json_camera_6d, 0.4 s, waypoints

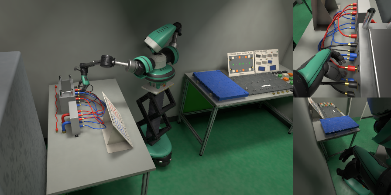R 109 -457 2388, 2 45 89, 89 39 -22, 29, tips 15 25 124, 24 69 125, 6 68 125, -10 40 66, -21 39 59. L -615 -74 2018, -55 74 38, -66 -66 35, 24, tips 14 -27 124, 24 -66 125, 7 -66 125, -10 -41 64, -22 -40 58. Base. Camera 2093, 8 -82 -56
{"right": {"position": [0.109, -0.457, 2.388], "rotation": [0.451, -0.800, 0.395, 0.892, 0.394, -0.220], "gripper": 0.029, "thumb": [0.015, 0.025, 0.124], "index": [0.024, 0.069, 0.125], "middle": [0.006, 0.068, 0.125], "ring": [-0.010, 0.040, 0.066], "little": [-0.021, 0.039, 0.059]}, "left": {"position": [-0.615, -0.074, 2.018], "rotation": [-0.513, 0.061, -0.856, -0.661, -0.665, 0.349], "gripper": 0.024, "thumb": [0.014, -0.027, 0.124], "index": [0.024, -0.066, 0.125], "middle": [0.007, -0.066, 0.125], "ring": [-0.010, -0.041, 0.064], "little": [-0.022, -0.040, 0.058]}, "base": [0.000, 0.000, 0.000]}

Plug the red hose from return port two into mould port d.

{"right": {"position": [0.108, -0.457, 2.387], "rotation": [0.448, -0.800, 0.399, 0.894, 0.390, -0.222], "gripper": 0.029, "thumb": [0.015, 0.024, 0.124], "index": [0.024, 0.069, 0.125], "middle": [0.007, 0.070, 0.125], "ring": [-0.010, 0.041, 0.066], "little": [-0.021, 0.039, 0.059]}, "left": {"position": [-0.615, -0.073, 2.016], "rotation": [-0.515, 0.061, -0.855, -0.661, -0.664, 0.350], "gripper": 0.024, "thumb": [0.014, -0.027, 0.124], "index": [0.024, -0.066, 0.125], "middle": [0.007, -0.067, 0.125], "ring": [-0.010, -0.040, 0.065], "little": [-0.021, -0.040, 0.059]}, "base": [0.000, 0.000, 0.000]}
